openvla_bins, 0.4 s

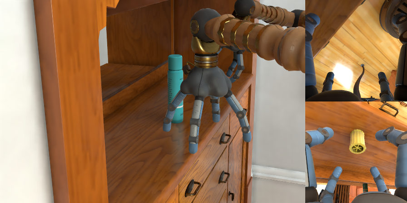R 276 -123 1862, -32 90 29, -67 0 -74, 130, tips 0 -79 179, 70 0 179, 0 70 179, -70 0 179. L 141 78 1193, 3 95 32, 38 -30 87, 195, tips 0 110 179, 110 0 179, 0 -110 179, -110 0 179. Camera 563, -2 -95 -31

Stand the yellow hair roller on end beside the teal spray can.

128 128 128 128 128 128 128 128 139 128 117 128 128 128 117 128 139 128 128 115 139 97 128 128 128 255 128 128 128 128 128 128 128 128 128 128 128 128
